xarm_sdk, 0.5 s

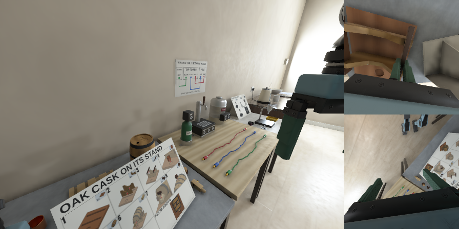R 354 -247 438, 0 0 -100, 0 100 0, 110. L 315 363 129, 0 -3 -100, 42 -91 3, 9. Base. Camera 181 0 565, 94 0 -34, 0 -100 0
right.set_servo_cartesian([354.4, -246.8, 437.6, 179.9, 0.1, -180.0])
right.set_gripper_position(850)
left.set_servo_cartesian([315.4, 363.4, 128.8, 178.5, 0.5, 24.8])
left.set_gripper_position(69)
base.move(0.0, 0.0, 0.0)

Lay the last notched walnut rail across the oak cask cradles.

right.set_servo_cartesian([354.5, -246.9, 437.6, 179.9, 0.1, -180.0])
left.set_servo_cartesian([315.0, 363.0, 122.1, 179.9, 0.5, 24.8])
left.set_gripper_position(0)
base.move(0.1, -0.2, 0.0)
